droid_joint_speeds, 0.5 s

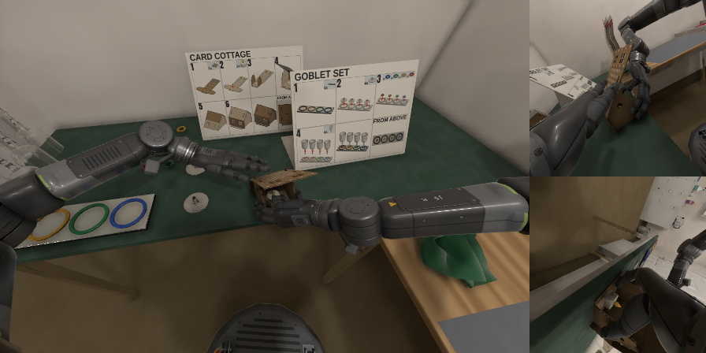R joints 103 45 -120 131 6 -27 -7, 448 -22 28, 86 29 -43, -42 87 -26, 93, tips 14 -4 124, 21 87 125, 4 120 123, -12 106 122, -21 39 60. L joints 82 53 -77 97 134 -57 -53, 460 105 66, -21 -40 -89, -16 91 -38, 33, tips 55 -102 78, 31 -150 88, 4 -151 105, -18 -144 98, -40 -122 87. Torso joints 177. Base. Head 3 40. Camera 162 5 474, 64 4 -77, 5 -100 -1

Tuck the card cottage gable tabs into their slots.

[0.00, 0.00, 0.00, 0.00, 0.00, 0.00, 0.00, 0.02, 0.000, 0.000, 0.000, -0.002, -0.014, 0.004, 0.000, 0.000, 0.000, 0.000, 0.000, 0.000, 0.000, 0.000, 0.000, 0.10, -0.01, 0.03, 0.05, -0.02, -0.01, 0.16, 0.65, 0.001, 0.001, -0.001, 0.000, 0.000, 0.000, 0.000, 0.000, 0.000, 0.000, 0.000, 0.000, 0.000, 0.000, 0.000, 0.000, 0.000, 0.000, 0.000, 0.00, 0.00]
